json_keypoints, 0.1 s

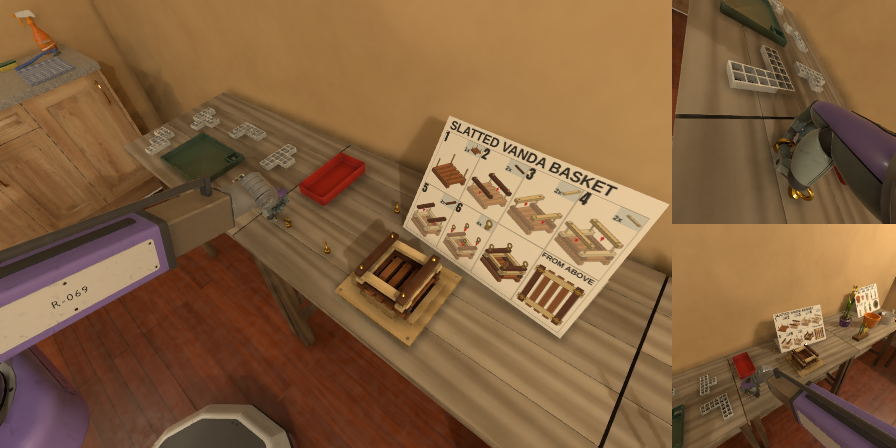R 698 86 789, 0 0 -100, 79 61 0, 0, tips 17 41 105, 20 53 103, 7 36 87, -8 31 78, -18 33 70. Base. Camera 262 -527 1485, 51 45 -73, 54 -83 -14
{"arm": {"points": [697.3, 86.5, 908.9, 689.6, 79.9, 788.9, 705.4, 92.2, 788.9], "thumb": [17.3, 41.1, 104.6], "index": [19.5, 53.2, 103.4], "middle": [6.7, 35.9, 86.8], "ring": [-8.5, 31.2, 78.2], "little": [-18.2, 32.6, 70.2]}, "base": [0.0, 0.0, 0.000]}

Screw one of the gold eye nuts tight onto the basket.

{"arm": {"points": [697.4, 86.4, 909.4, 689.8, 79.7, 789.4, 705.6, 92.0, 789.4], "thumb": [17.4, 41.6, 103.6], "index": [20.1, 51.2, 101.4], "middle": [6.7, 36.0, 85.9], "ring": [-8.5, 31.2, 76.9], "little": [-17.9, 32.9, 70.6]}}
